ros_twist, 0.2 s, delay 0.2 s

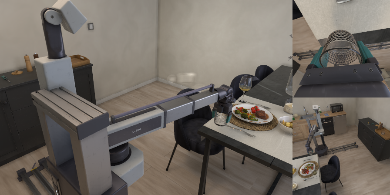R 775 -160 57, 0 0 -100, 0 -100 0, 81. Base. Camera -403 -638 786, 65 62 -44, 69 -72 0

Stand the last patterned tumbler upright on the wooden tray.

twist: {linear: {x: 0.000, y: 0.000, z: 0.100}, angular: {x: 0.00, y: 0.00, z: 0.00}}
gripper: {position: 0.072}
cmd_vel: {linear: {x: 0.000, y: 0.000}, angular: {z: 0.00}}
